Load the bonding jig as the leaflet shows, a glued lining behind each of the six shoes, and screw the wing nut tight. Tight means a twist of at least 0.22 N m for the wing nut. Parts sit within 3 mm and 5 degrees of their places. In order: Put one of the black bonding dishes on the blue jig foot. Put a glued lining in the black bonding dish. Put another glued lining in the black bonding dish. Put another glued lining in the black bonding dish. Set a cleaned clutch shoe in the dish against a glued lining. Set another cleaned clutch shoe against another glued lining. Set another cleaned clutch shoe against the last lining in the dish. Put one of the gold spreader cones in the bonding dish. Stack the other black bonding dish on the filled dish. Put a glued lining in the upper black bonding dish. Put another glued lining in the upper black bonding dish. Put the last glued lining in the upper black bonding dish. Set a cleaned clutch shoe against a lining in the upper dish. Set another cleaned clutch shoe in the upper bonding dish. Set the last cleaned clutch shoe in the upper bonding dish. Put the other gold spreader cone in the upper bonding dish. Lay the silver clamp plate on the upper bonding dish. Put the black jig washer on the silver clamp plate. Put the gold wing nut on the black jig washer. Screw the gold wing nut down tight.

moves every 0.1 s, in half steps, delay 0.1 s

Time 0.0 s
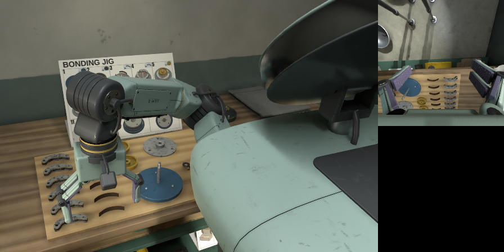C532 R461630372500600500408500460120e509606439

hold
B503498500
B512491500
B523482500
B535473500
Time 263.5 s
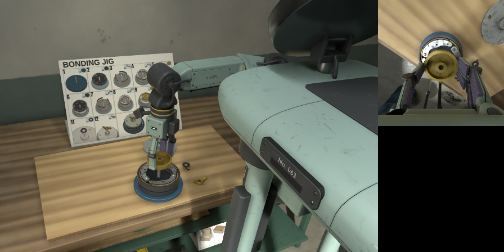C532 R484655450500600500542500591071e564600492

R500506500
R499504502
R499504502
hold
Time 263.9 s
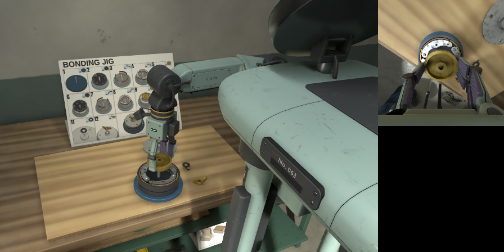C532 R484656450500600500542500591071e564601492

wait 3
R499500502
R499502502
R499508502
R499512502
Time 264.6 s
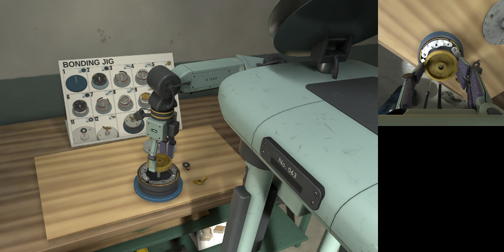C532 R484657450500600500542500591071e564601492

R500514500
R500514500
R500514500
R500512500
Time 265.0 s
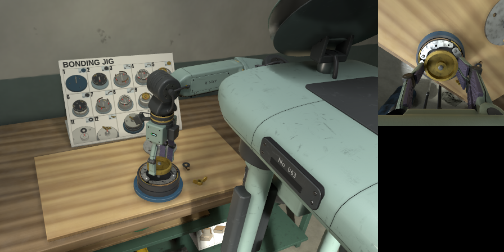C532 R484660450500600500542500591071e564602492

R500518500
R500524500
R500528500
R500514500
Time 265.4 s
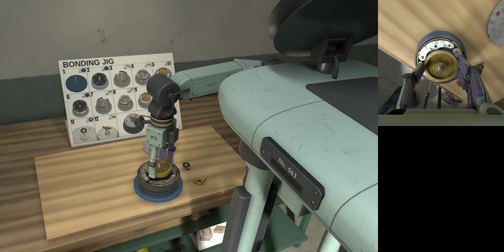C532 R484663449500600500542500591071e564603493

R502504501
R502502501
hold
hold
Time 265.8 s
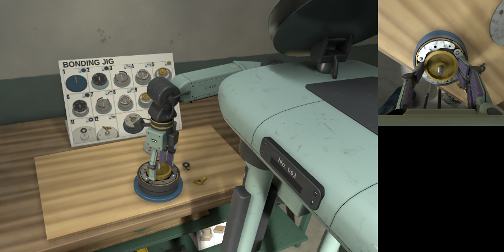C532 R484665449500600500542500591071e564604493

R500500500
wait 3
R500500500500500500514
R500500500500500500504
R500500500500500500509
R500498500
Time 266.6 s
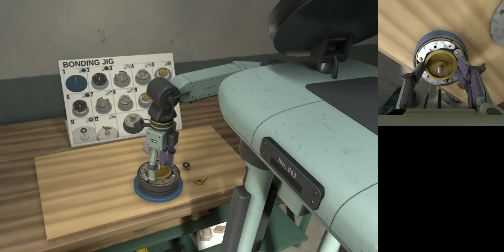C532 R484665449500600500542500591075e564604493

hold
hold
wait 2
R495492502
R490482505500500500503
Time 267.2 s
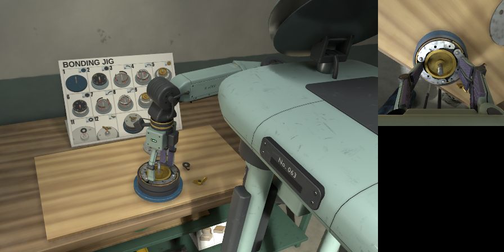C532 R484664450500600500542500591080e563603493

R480468512500500500503
R475458520500500500492
R477456538
R484462558500500500487
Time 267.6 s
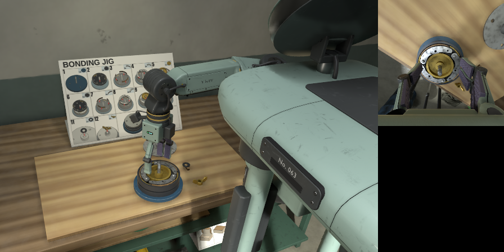C532 R480657453500600500542500591077e561601492

R497480574
R511494583500500500494
R514506585e533528502
R510516585502500501494
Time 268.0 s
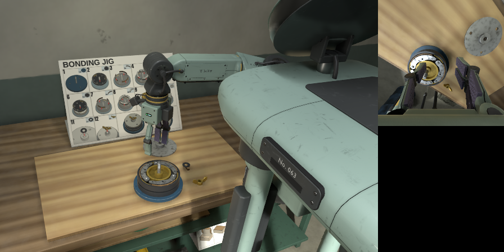C532 R479653466500600499542501591064e566602492

R505528586
R504536585503500499494
R500540584
R497544585500500500496
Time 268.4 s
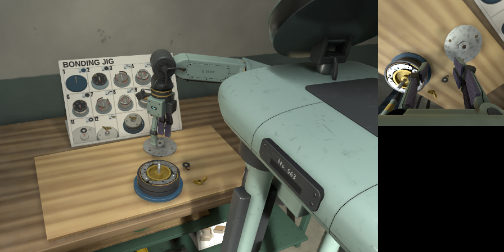C532 R481658484500600500542500591054e570609493

R498552572
R501558558
R500550532
R499536513
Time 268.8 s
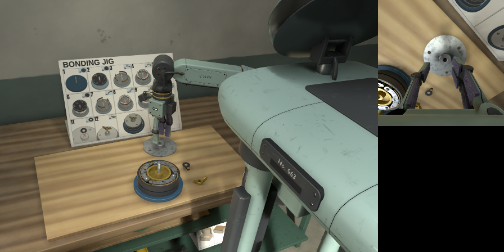C532 R481670500500600499542501591050e571617495

R499524502
R499518502
R499512502
R500508500
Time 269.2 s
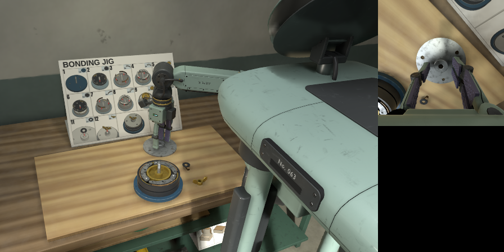C532 R481675501500600500542500591050e571618495

hold
hold
hold
R501502498500500500493
R503504499500500500486
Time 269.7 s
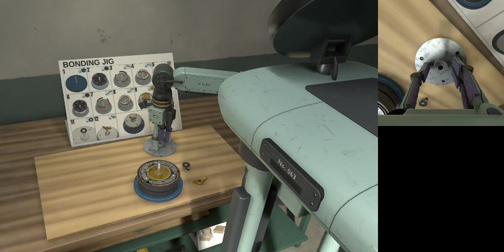C532 R481676501500600500542500591050e571619495

hold
hold
hold
R501500498500500500484
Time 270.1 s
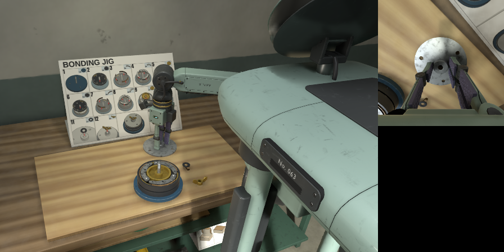C532 R481676501500600500542500591036e571619495

hold
hold
hold
hold
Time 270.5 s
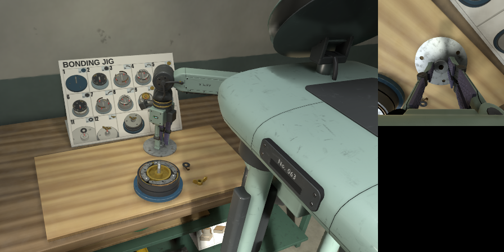C532 R481676501500600500542500591031e571619495

hold
hold
hold
hold
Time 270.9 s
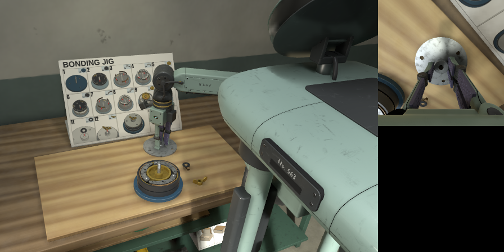C532 R481676501500600500541500591030e571619495

hold
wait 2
R500492500
R500480500
R500460494
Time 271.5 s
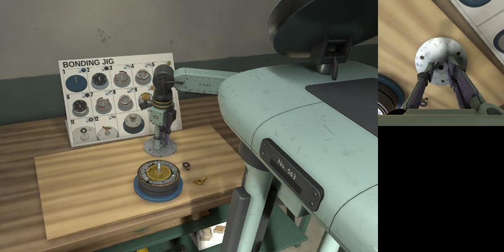C532 R481676501500600500542500591030e571619495

R502442484
R501428470
R500426455
R501434442500498500500
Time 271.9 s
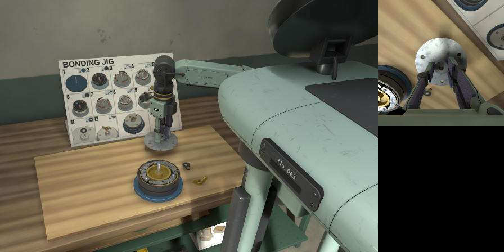C532 R481664496500600500542500591030e571611493

R503444431500496500500e496474494
R504452424500494500500
R503460420498494499500
R503474415498496499500
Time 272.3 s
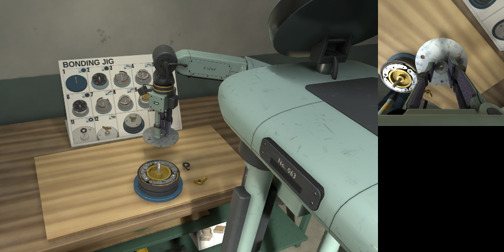C532 R482653482500600500539500592030e571606492

R503488409
R505498410
R506500412
R505500414
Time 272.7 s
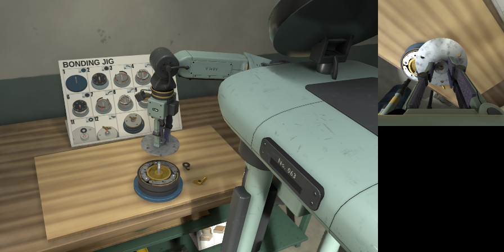C532 R483651466500600500538500592030e569602491

R505500427
R503504448
R502508473
R500506489
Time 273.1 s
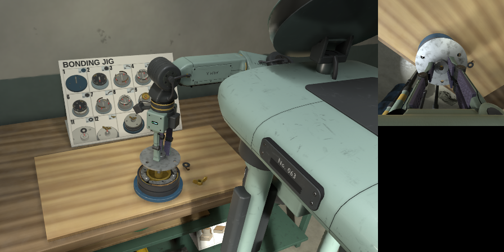C532 R484652451500600500538500593030e565599491

R500504496
hold
hold
hold
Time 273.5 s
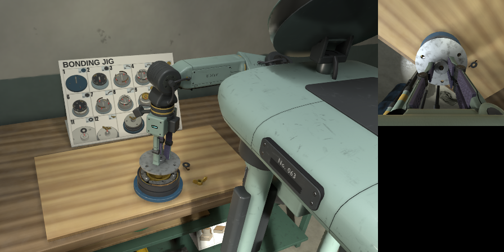C532 R484654450500600500538500593030e564599491

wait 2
R501496498500496500500
R499496497500492500500
R499498497500490500500
R498498499500490500500
hold
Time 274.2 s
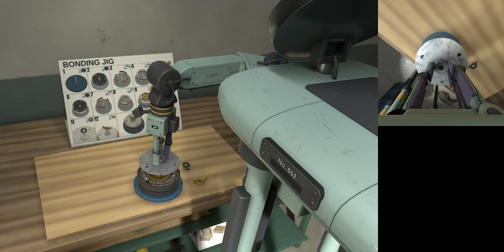C532 R484654449500600500534500594030e564599491

R500498500
R501502498
R501504498
R501504498
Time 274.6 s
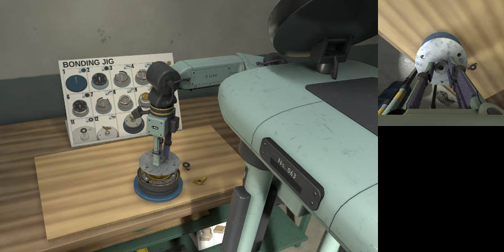C532 R484654449500600499531500595030e564600491

R501504498
R500504500
R500502500
R500500500
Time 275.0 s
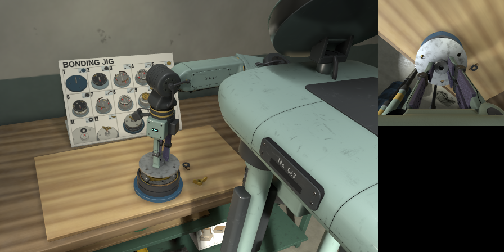C532 R484656449500600500531500595030e563601492

R500500500
hold
hold
hold
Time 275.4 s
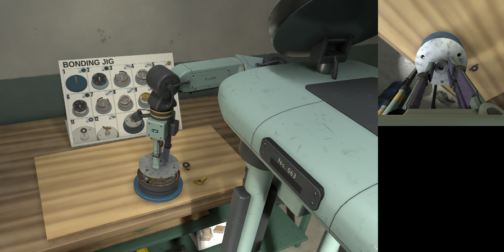C532 R484656449500600499531501595030e563601492

hold
R500498500
R500502500503500499500
R501508498
R501510498
R500512500
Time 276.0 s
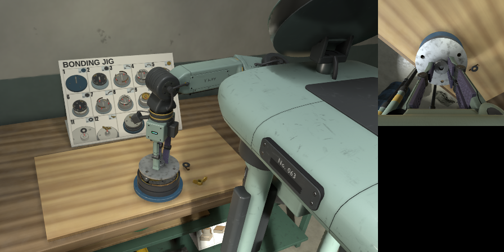C532 R484658449501600501531499595030e563601492

R500514500
R500514500
R500510500e498510506
R500506500
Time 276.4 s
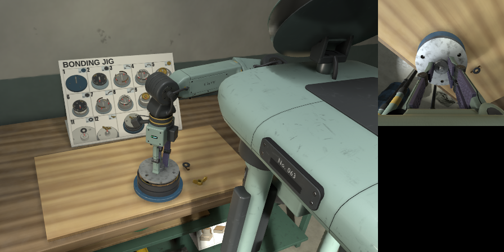C532 R484661449501600501531499595030e562602493

R500504500
R502504501
R500502500
R500500500
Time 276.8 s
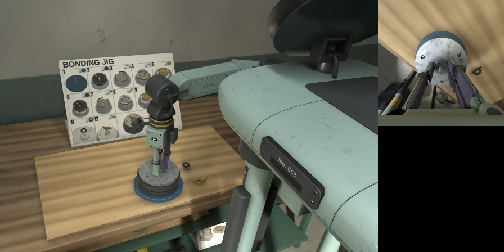C532 R484663449501600500531499595030e562603493

hold
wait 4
R500502500
hold
R500504500
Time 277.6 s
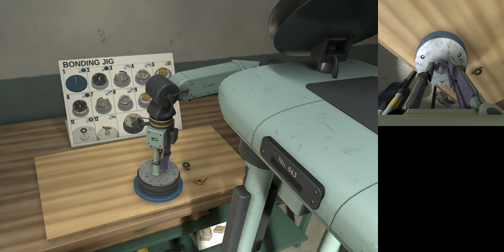C532 R484663449500600500531500595030e562604493

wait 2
R500504500503500499514
R500502500503500499512
R500500500
R500498500
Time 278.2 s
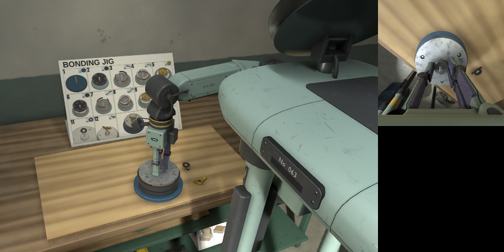C532 R484663449501600501531499595036e562603493

hold
R500498500
hold
hold
hold
